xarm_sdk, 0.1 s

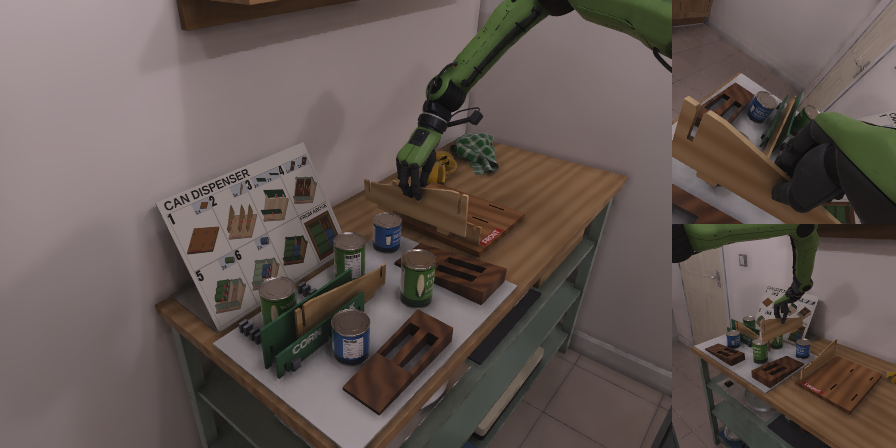R 423 -457 1026, -1 0 -100, 74 67 0, 1, tips 15 39 124, 24 54 125, 5 55 125, -10 35 63. Base. Camera 643 516 1541, -3 -86 -52, -100 5 -2
arm.set_servo_cartesian([423.5, -457.0, 1026.1, -179.9, -0.3, 131.9])
arm.set_gripper_position(7)
arm.move_thumb(14.5, 38.8, 124.1)
arm.move_index(24.2, 54.2, 125.4)
arm.move_middle(5.4, 54.9, 125.2)
arm.move_ring(-10.0, 35.0, 62.9)
base.move(0.0, 0.0, 0.0)

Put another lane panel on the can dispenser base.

arm.set_servo_cartesian([420.9, -458.9, 1026.0, -180.0, -0.3, 131.8])
arm.set_gripper_position(0)
arm.move_thumb(17.2, 57.9, 116.8)
arm.move_index(21.8, 45.3, 122.2)
arm.move_middle(5.1, 46.1, 121.1)
arm.move_ring(-10.0, 34.9, 62.9)
base.move(0.0, 0.0, -4.8)
